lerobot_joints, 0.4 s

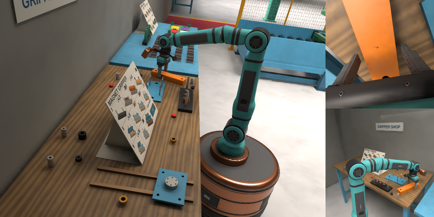R joints 28 -2 110 0 71 1, 559 -269 31, 0 0 -100, 49 87 0, 80. Base. Camera 700 1367 745, -9 -85 -52, -99 4 11
{"j1.pos": 28.4, "j2.pos": -1.7, "j3.pos": 110.0, "j4.pos": 0.0, "j5.pos": 71.4, "j6.pos": 0.9, "grip.pos": 72, "forward.pos": 0.0, "left.pos": 0.0, "turn_left.pos": 0.0}

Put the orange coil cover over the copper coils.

{"j1.pos": 28.2, "j2.pos": -1.6, "j3.pos": 110.0, "j4.pos": 0.0, "j5.pos": 71.4, "j6.pos": 1.6, "grip.pos": 36, "forward.pos": 0.2, "left.pos": 0.0, "turn_left.pos": 0.0}
